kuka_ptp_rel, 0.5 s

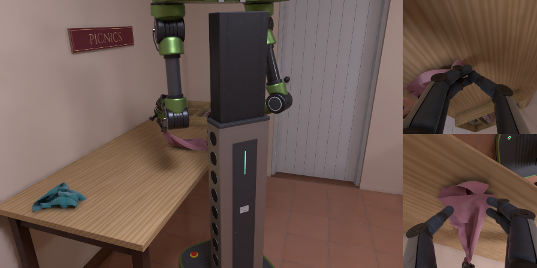R joints -27 -26 111 -33 -40 -116, 382 -96 87, 23 23 -95, -95 26 -17, 59, tips 0 -39 146, 12 38 146, -12 37 147. L joints -10 -15 110 -20 -44 -140, 489 164 135, 28 -13 -95, 92 31 23, 0, tips 0 6 144, 12 -4 147, -12 0 145. Torso joints 788. Base. Camera -1204 649 726, 86 -38 -34, -41 -91 -3

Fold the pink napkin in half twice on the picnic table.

R: PTP_REL {A1 20.63, A2 -0.14, A3 7.32, A4 31.14, A5 -1.69, A6 -32.89}
R: GRIP(59.6)
L: PTP_REL {A1 -5.75, A2 6.71, A3 5.51, A4 -5.39, A5 -13.83, A6 0.62}
